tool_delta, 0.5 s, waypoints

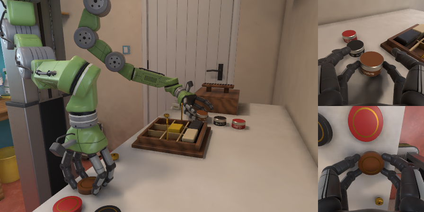R -167 319 470, 0 100 0, -92 0 38, 43, tips 19 -29 146, 18 30 146, -18 29 147, -18 -28 147. L 191 289 956, 50 37 -78, -84 0 -54, 86, tips 18 51 147, 18 -51 147, -18 -31 150, -18 33 151. Base. Camera 333, 0 26 97, 100 0 0

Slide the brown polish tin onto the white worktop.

R500500500500500500485t499510498i501485497m501486496r501514497 L497500501500500500499t500500500i500500500m500519496r500479496 B500500500
